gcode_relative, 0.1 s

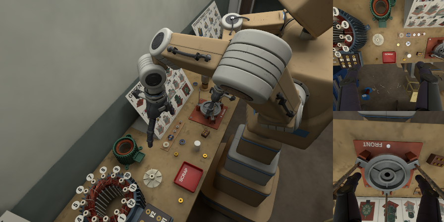R 287 15 62, 19 1 -98, 1 100 1, 126, tips 0 -72 146, 0 72 146. L 341 404 335, 0 0 -100, 0 -100 0, 126, tips 0 75 146, 0 -74 147. Base. Camera 99 709 862, 38 -54 -76, -87 -49 -9

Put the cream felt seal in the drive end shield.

T1 G91 G1 X0.5 Y-0.6 Z15.8 A0.1 B0.4 C0.0 S126.1
